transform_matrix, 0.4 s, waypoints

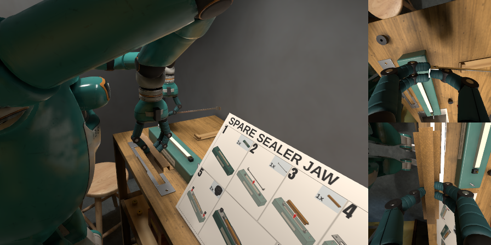R 290 -60 147, 0 0 -100, 98 18 0, 13, tips 0 -15 145, 12 14 145, -12 14 145. L 426 261 95, 1 -12 -99, 100 -8 2, 0, tips 0 8 129, 12 -7 130, -12 -7 130. Base. Camera 182 -606 486, 31 85 -42, 94 -32 5
right matrix: -0.183 0.983 0.002 0.290 0.983 0.183 -0.001 -0.060 -0.002 0.002 -1.000 0.147; gripper: 0.013; thumb: 0.000 -0.015 0.145; index: 0.012 0.014 0.145; middle: -0.012 0.014 0.145
left matrix: 0.082 0.997 0.014 0.426 0.990 -0.080 -0.116 0.261 -0.114 0.024 -0.993 0.095; gripper: 0.000; thumb: 0.000 0.008 0.129; index: 0.012 -0.007 0.130; middle: -0.012 -0.007 0.130
base: 0.000 0.000 0.000

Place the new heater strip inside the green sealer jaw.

right matrix: -0.183 0.983 0.002 0.290 0.983 0.183 -0.002 -0.060 -0.002 0.002 -1.000 0.147; gripper: 0.000; thumb: 0.000 0.020 0.121; index: 0.012 -0.011 0.133; middle: -0.012 -0.011 0.133
left matrix: -0.116 0.991 0.068 0.445 0.845 0.135 -0.518 0.282 -0.523 -0.002 -0.853 0.064; thumb: 0.000 0.000 0.125; index: 0.012 0.001 0.126; middle: -0.012 0.001 0.125
